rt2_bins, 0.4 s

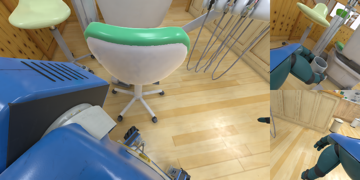R 498 -212 596, 30 27 -91, 67 -74 0, 80, tips 15 -1 124, 21 94 125, 4 95 125. L 278 632 431, 96 4 -28, 5 -100 0, 32, tips 15 -20 124, 21 -67 125, 4 -69 125. Base. Head 41 54. Camera 105 48 931, 44 38 -81, 66 -75 0

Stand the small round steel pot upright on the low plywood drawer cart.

0 128 128 157 128 128 128 43 128 128 128 128 128 128 128 128 128 128 128 157 128 128 128 208 129 128 128 128 128 128 128 128 128 128 128 128 128 128
